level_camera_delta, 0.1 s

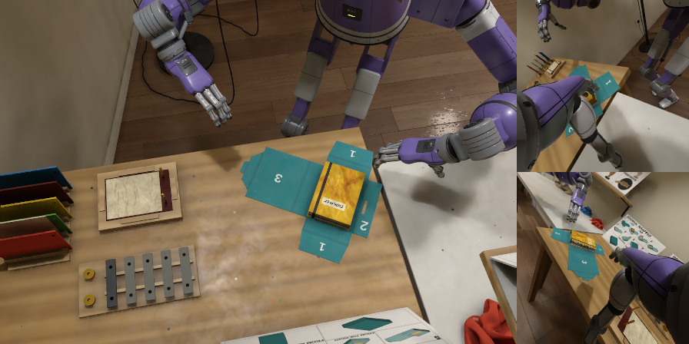R -121 929 677, 12 98 -14, 65 -18 -74, 96, tips 15 -37 106, 21 130 107, 4 130 108, -13 131 105. L 368 1007 548, 6 100 -2, 93 -7 -36, 96, tips 15 27 114, 21 -120 115, 4 -121 117, -12 -121 112. Base. Camera 1902, 0 88 47, 100 0 0

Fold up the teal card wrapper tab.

R499500500500500500500t500500500i500500500m501500501r500500500 L499500500500500500500t500500500i500500500m500500500r500500500 B491514500
